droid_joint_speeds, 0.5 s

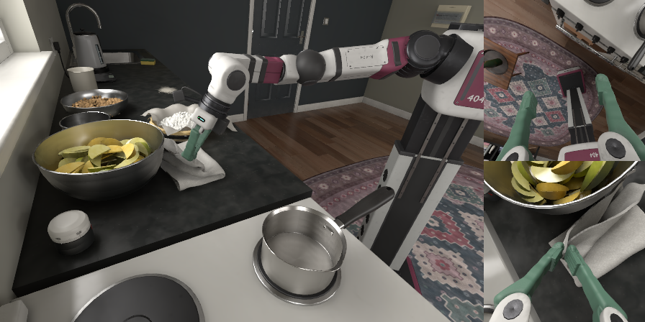R joints 32 74 31 -129 68 46, 423 -709 82, 24 -40 -89, -97 -1 -25, 4. L joints 112 5 8 -156 115 -158, 527 -21 306, 0 0 -100, 0 -100 0, 100. Torso joints 776. Camera 906 -442 398, -82 -23 -52, -30 95 5

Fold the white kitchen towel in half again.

[0.12, -0.13, -0.12, -0.13, -0.15, -0.07, 0.95, -0.01, 0.00, 0.02, 0.00, 0.01, 0.00, 0.00, 0.000]
